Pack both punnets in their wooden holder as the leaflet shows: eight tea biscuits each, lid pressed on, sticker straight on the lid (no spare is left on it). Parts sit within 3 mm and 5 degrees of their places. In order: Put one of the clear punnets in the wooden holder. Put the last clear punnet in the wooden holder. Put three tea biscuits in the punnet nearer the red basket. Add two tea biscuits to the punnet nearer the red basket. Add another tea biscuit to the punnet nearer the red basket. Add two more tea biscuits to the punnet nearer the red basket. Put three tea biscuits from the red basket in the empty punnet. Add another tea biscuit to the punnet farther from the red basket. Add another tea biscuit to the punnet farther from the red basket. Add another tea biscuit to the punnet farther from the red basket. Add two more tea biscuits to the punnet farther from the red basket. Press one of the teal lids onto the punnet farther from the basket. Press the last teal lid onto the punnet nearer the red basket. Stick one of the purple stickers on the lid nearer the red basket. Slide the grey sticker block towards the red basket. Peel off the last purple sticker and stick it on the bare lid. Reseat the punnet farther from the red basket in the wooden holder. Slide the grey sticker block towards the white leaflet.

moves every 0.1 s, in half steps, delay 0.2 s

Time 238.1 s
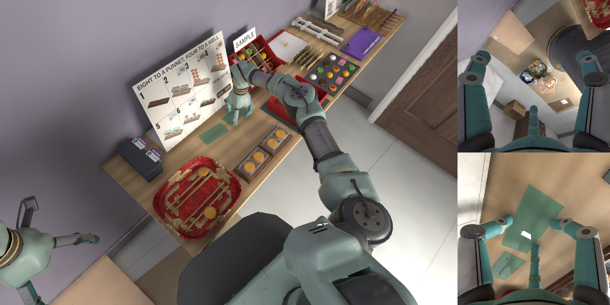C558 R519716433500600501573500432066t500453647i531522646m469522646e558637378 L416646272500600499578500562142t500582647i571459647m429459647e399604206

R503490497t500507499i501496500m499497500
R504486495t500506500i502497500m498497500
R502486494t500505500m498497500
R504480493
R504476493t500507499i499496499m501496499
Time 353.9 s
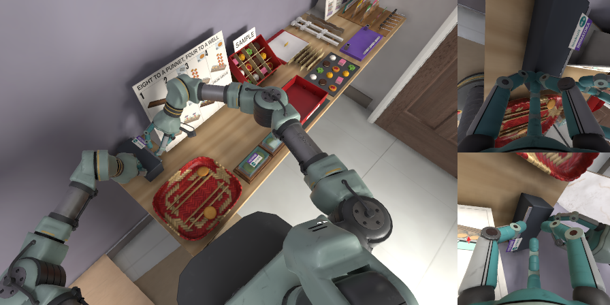C558 R445692374458582461440443444029t500477647i519511647m481511647e535635372 L429701357517589542485460590001t500511647i509500645m494498645e407649262

R553492504 L499476508491522510500t500503500i502496500m496497500
R545494504 L498486512486530512500t500511500i509493500m490494500
R535496503 L496492511482536515500t500503500i503498500m497498500
L496494513482540517500t500510500i509494500m491495500
L496494513482542517500t500503500i503498500m497498500
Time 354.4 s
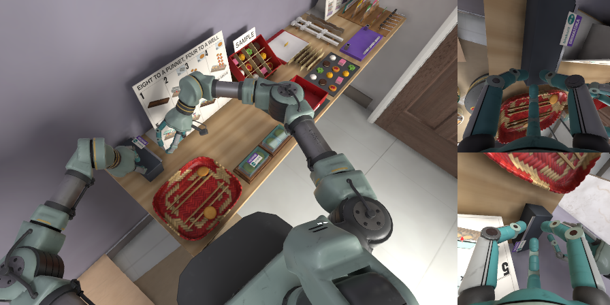C558 R455690375458582461440443444029t500477647i519511647m481511647e547633376 L429695358517593534501466594029t500523647i519489647m481489647e409641268

R505500497 L495496515481544519500t500511500i510494500m490494500
L495498515481544519500t500503500i503498500m497498500
L497498516481544519500t500510500i509494500m491495500
L497500516482542517500t500503500i503498500m497498500
L498502514482542517500t500511500i510494500m490494500
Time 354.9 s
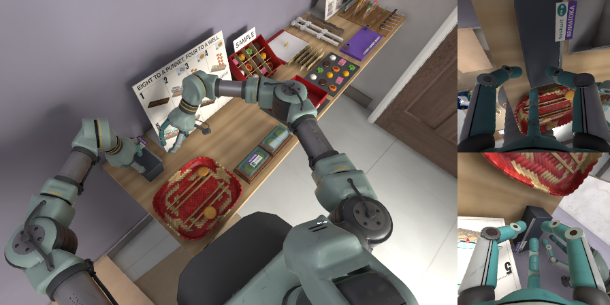C558 R457690375458582461440443444029t500477647i519511647m481511647e548633376 L427695361513597519530478593046t500531647i527485647m473485647e415635278

L498504512484540518500t500503500i503498500m497498500
L499504510484538518500t500510500i509495500m491495500
L499504508487534515500t500503500i503499500m497498500
L499506508490526512500t500510500i510495500m490494500
L500512506493518508500t500516500i515492500m485492500
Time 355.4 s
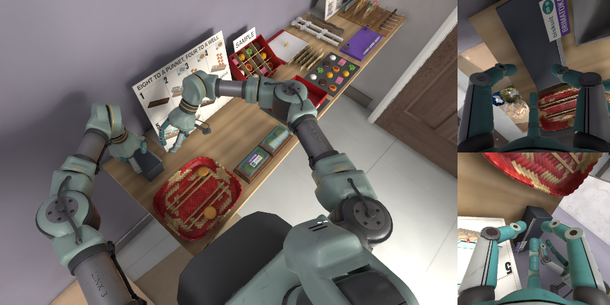C558 R457690375458582461440443444029t500477647i519511647m481511647e548633376 L426695364504600503558495581070t500543647i537479647m463479647e429629291

L500522506t500523500i521488500m479488500
L501530504t500523500i522487500m478487500
L501534503
L504536501t500511499m492495499
L504538499
